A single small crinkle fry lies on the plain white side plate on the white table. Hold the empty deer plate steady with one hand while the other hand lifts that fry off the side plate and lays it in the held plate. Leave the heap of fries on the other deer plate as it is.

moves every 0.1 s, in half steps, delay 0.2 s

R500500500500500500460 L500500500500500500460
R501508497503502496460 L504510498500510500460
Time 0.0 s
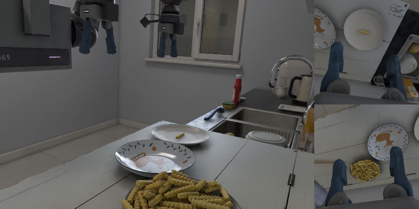C513 R467507399500600500552500585072e406438389 L509509459500600500552500585072e452433483

R502522490506506493460 L511526495500524500460
R501538484510512489460 L518542491500538500460
R501548479514516487460 L522550490500546500462
R502554477516516483466 L522554490500548500500
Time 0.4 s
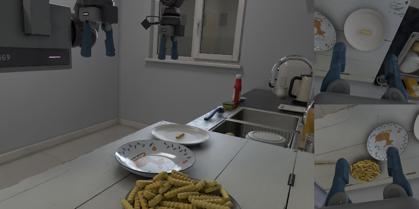C513 R468511397503600503554496584054e405439385 L511513458500600500561500579056e454434481

R503558474517518481500 L520554491500548500500
R503560474517518481500 L518554491500548500500
R503562474517518481500 L518554491499548498500
R506560475517518481500 L518554491499550498500
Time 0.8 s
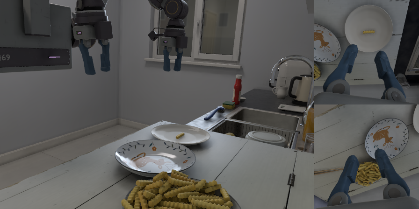C513 R468520393514598511561483577020e404443373 L514522457499600500581500559026e460438477

R507560477516518482500 L519556493499548498500
R508560479516518482500 L519556493500548500500
R508562479517518481500 L519556493500548500500
R508562480518518482500 L516556492500548500500
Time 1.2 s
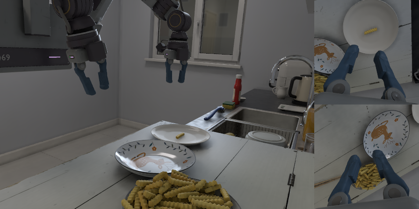C513 R469530389526595518566469568020e404449363 L518531456500600500594500534026e465443472

R507560483518518482500 L515556490499548498500
R508560485517518481500 L514556493499548498500
R509560487517518481500 L513556494499550498500
R509560487516518482500 L511558495500550500500
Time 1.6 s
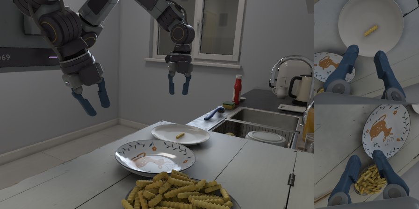C513 R471539387536590524569457558020e403455357 L520540454499600500599501510026e469448469

R510560489516518482500 L511558495500548500500
R512560492516518482500 L511558495500548500500
R513558496517516481500 L511556495499548498500
R515554499516516482500 L509556496499548498500
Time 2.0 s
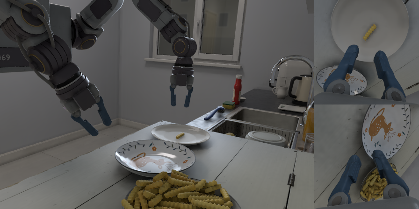C513 R472551385549583528569444545020e404466348 L522551453499600500597501478026e475456465

R513548500513514485500 L507556497499548498500
R509536500510510489500 L504546498500538500500
L502528499
hold
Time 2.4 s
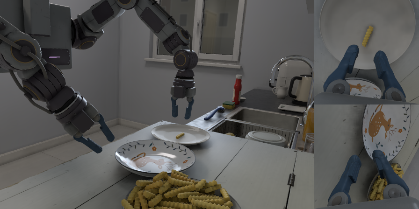C513 R475558385558576530567435535020e404474345 L523559453500600500589500455026e477462462

hold
L500500500
hold
R504502503
R514516507
R527530509
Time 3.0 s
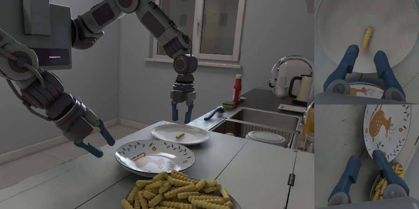C513 R475560384560574530566433533020e404477344 L523561453500600500586500449026e478464461

R535542512
R536546516
R531540514
R523532511
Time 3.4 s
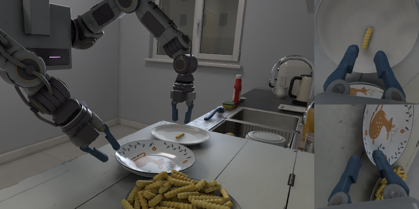C513 R479565386560574530566433533020e410482347 L524561453500600500586500449026e478464461

R514520507
R509512505
hold
hold
